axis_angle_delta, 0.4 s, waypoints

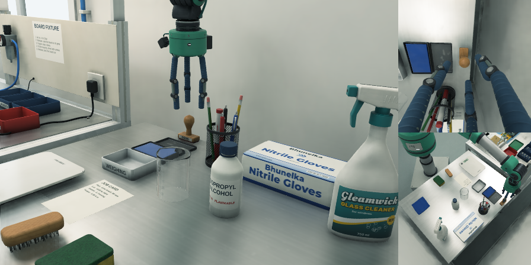R 697 814 116, 4 4 -100, 0 100 4, 64. Camera 619 -212 385, 10 94 -33, 99 -10 3

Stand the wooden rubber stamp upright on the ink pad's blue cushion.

position: 0.4 0.1 -5.1; rotation: 0.62 -0.78 -0.01 0.6
